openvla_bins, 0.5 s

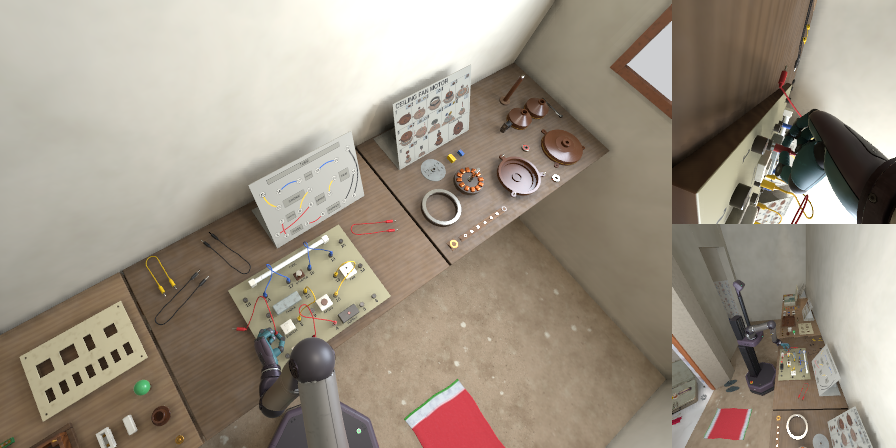R -196 358 1219, 41 -52 75, -85 -52 11, 0, tips 16 36 106, 19 56 108, 6 45 63, -10 43 56, -22 42 51. Base. Camera 1323, 9 -40 -91

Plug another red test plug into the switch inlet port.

128 129 131 128 128 128 0 128 128 128 128 128 128 128 128 128 128 128 128 128 128 128 128 128 128
